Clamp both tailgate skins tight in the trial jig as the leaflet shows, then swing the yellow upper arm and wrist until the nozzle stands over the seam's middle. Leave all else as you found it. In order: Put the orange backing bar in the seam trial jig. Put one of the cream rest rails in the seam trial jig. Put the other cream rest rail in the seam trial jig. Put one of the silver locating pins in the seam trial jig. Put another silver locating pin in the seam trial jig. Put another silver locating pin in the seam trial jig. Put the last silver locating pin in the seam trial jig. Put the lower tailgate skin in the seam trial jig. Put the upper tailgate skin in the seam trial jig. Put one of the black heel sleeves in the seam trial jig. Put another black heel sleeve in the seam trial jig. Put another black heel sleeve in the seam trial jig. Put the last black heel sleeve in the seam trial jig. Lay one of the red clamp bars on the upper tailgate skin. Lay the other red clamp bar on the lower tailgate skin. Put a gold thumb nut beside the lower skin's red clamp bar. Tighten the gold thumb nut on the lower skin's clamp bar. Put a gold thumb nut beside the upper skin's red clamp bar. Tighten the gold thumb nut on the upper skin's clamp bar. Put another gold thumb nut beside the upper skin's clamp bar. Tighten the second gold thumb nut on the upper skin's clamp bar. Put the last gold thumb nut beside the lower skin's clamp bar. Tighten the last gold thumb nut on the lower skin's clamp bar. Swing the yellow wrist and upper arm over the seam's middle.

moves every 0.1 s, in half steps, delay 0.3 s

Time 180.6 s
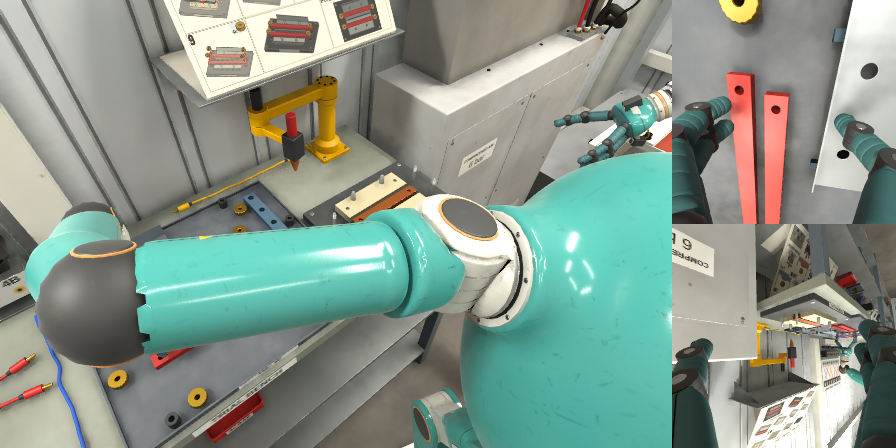C548 R633634430417556502498500400126t500425646i512574647m488574647e714633370 L423663333509599489438514577093t500555646i512446647m488445647e459569288

L505500493
L505500493
L505500493
L505500493
L505500493
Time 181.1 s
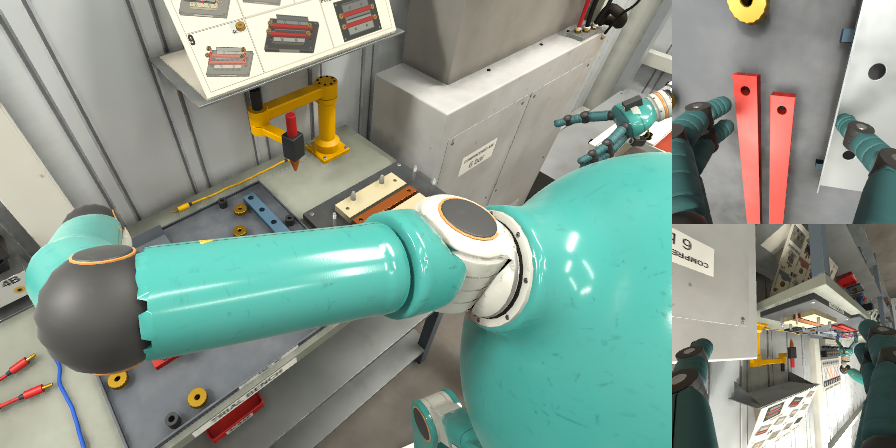C548 R633634430417556502498500400126t500425646i512574647m488574647e714633370 L424663331509599489438514577094t500556645i512446647m488445647e460568286

L505500493
L505500493
Lt500498500
hold
hold
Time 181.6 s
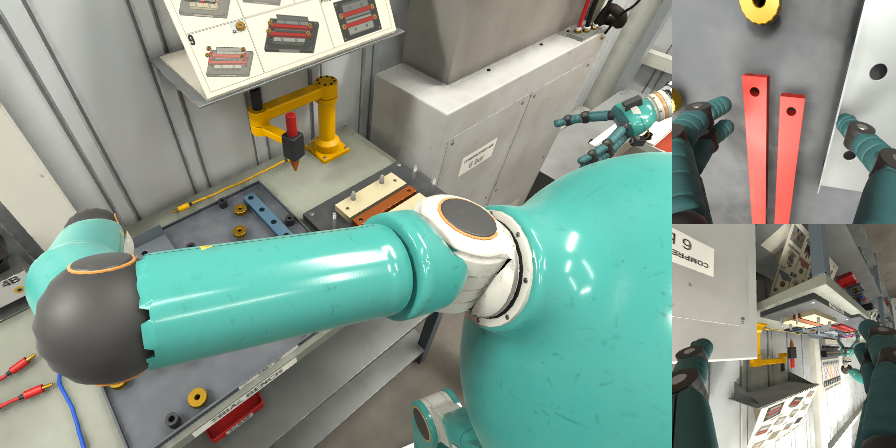C548 R633634430417556502498500400126t500425646i512574647m488574647e714633370 L426663329509599489438514577094t500557645i512446647m488445647e461568284

Lt500498500
L500498500t500494500i500503500m500503500
L498494502t500488500i500508500m500507500
L498492502t500482500i500513500m500512500
L500490502t500503500i500498500m500499500
L499490504t500510500
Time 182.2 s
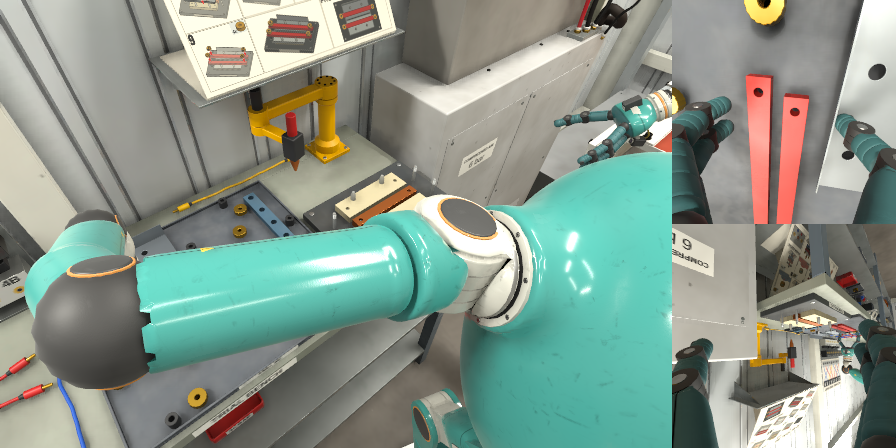C548 R633634430417556502498500400126t500425646i512574647m488574647e714633370 L426662329509599489438514577090t500554645i512447647m488446647e461568284

L497490508t500512500i500492500
L491492515
L484496522502500502500t500501500
L479500527504500503500
L477500528504500503500
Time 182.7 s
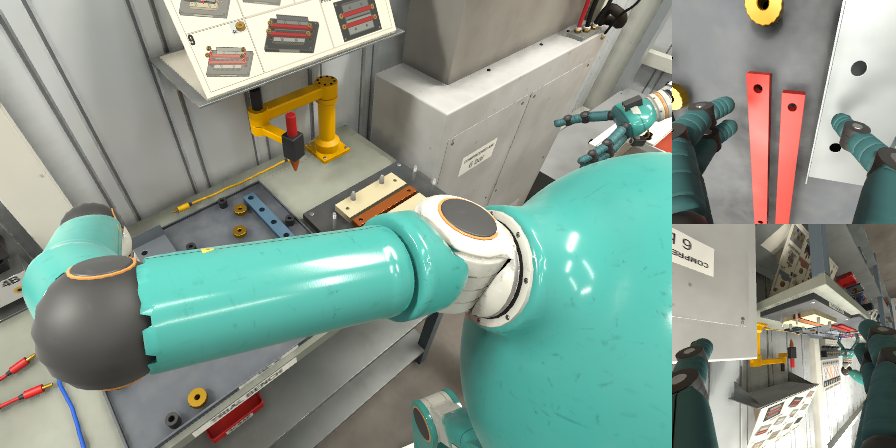C548 R633634430417556502498500400126t500425646i512574647m488574647e714633370 L425660331509599489438514577090t500555646i512447647m488448647e461568285

L474502532504500503500
L471504536504500503500
L469504537504500503500
L474502534504500503500
L479502529504500503500
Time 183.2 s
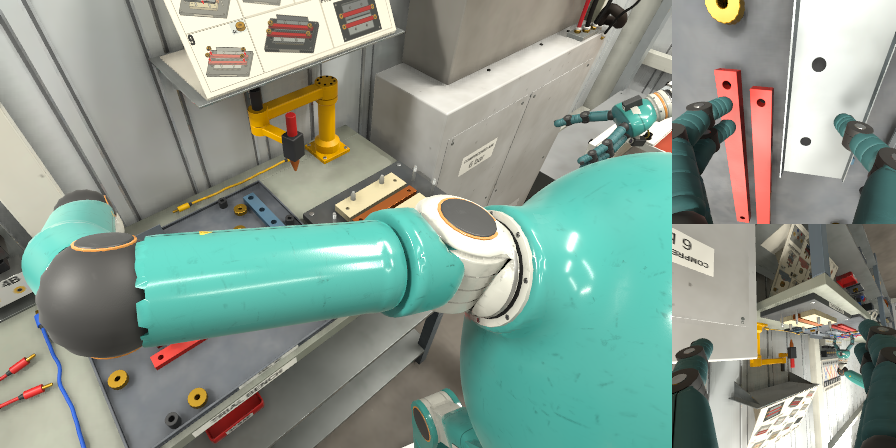C548 R633634430417556502498500400126t500425646i512574647m488574647e714633370 L419660338507599492438510577091t500555646i512447647m488447647e458568293

L486502520
L490500512
hold
hold
hold
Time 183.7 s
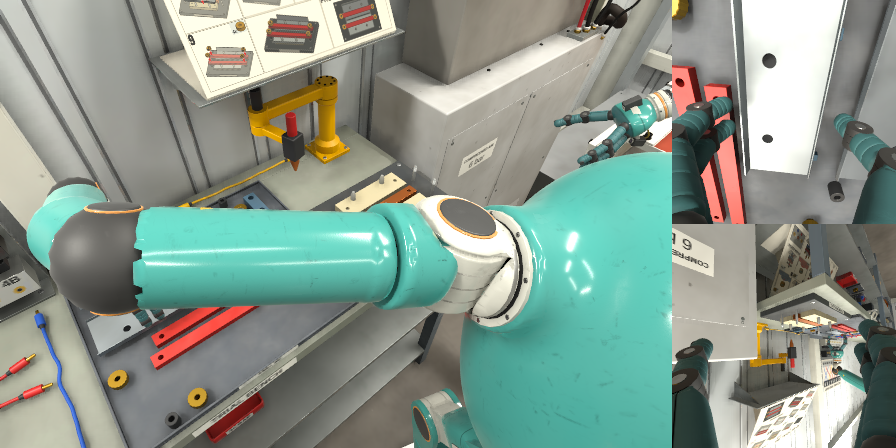C548 R633634430417556502498500400126t500425646i512574647m488574647e714633370 L413660346505600494438507578091t500555646i512447647m488447647e455569300

L503502496
L505506495
L505508493500502500500
L505506493
L503506494500502500500
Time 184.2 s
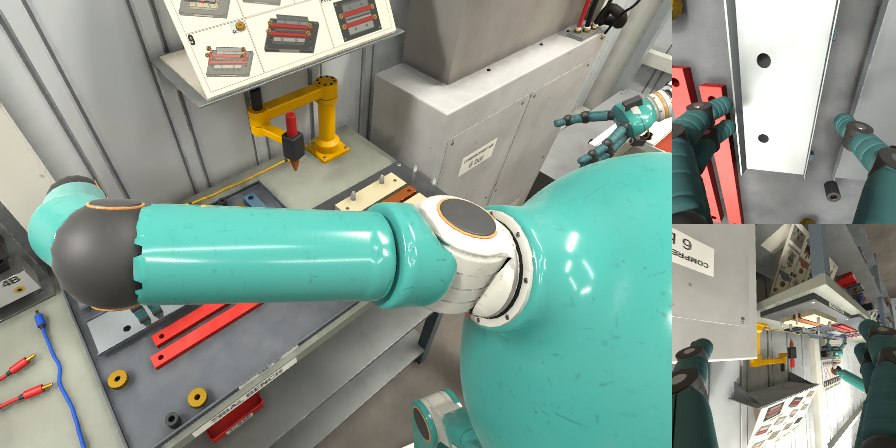C548 R633634430417556502498500400126t500425646i512574647m488574647e714633370 L413660346505600495438507578091t500555646i512447647m488447647e456569300

L502506498
L502506500
L502506500
L500508498
L500508498
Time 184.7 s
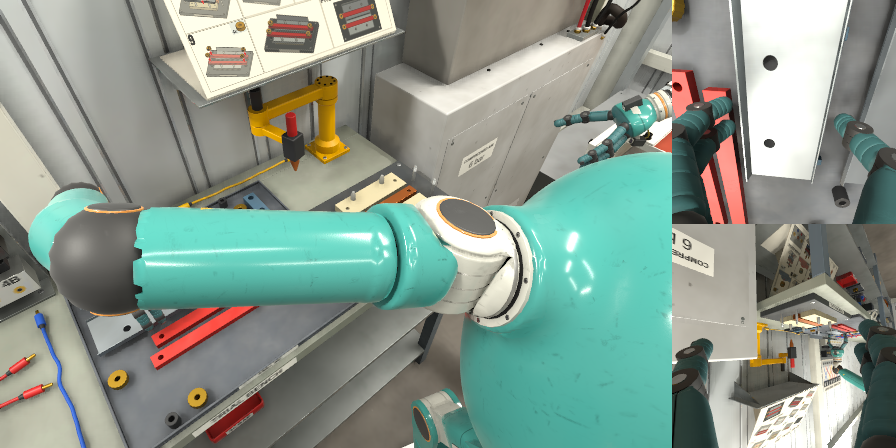C548 R633634430417556502498500400126t500425646i512574647m488574647e714633370 L414662345505600495439507579091t500555646i512447647m488447647e456569299

L498506502
L495506503
L495506505
L495506505
L495506505
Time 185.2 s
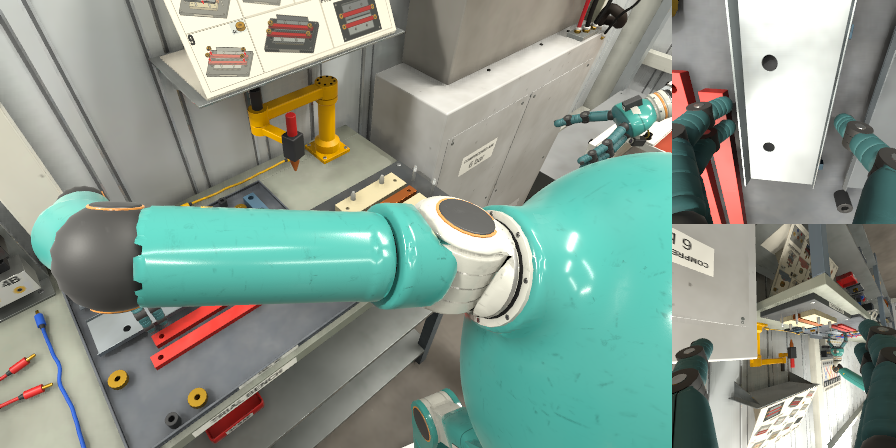C548 R633634430417556502498500400126t500425646i512574647m488574647e714633370 L414664345505600495439507579091t500555646i512447647m488447647e455570301

L497504506
L499502504
hold
hold
Lt500494500i500504500m500499500
